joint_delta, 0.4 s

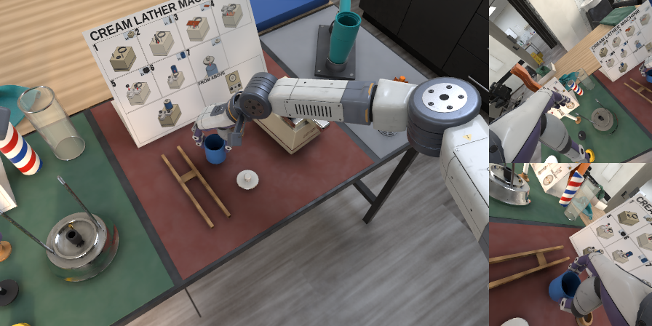R joints 85 30 -105 64 97 -35 -5, 710 -142 56, 0 0 -100, 79 61 0, 44, tips 15 17 124, 24 76 125, 6 75 125, -10 40 61, -21 40 55. L joints 96 47 -57 101 71 -102 46, 564 233 408, 0 0 -100, -100 0 0, 96, tips 15 12 123, 21 -106 124, 4 -106 125, -13 -107 122, -28 -104 102. Torso joints 682. Camera 227 82 794, 45 -29 -84, -54 -84 0

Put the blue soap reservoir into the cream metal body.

R558530511530524444495485t503536489i498481496m500483494r500501497l500501497 L500499502499499499499500
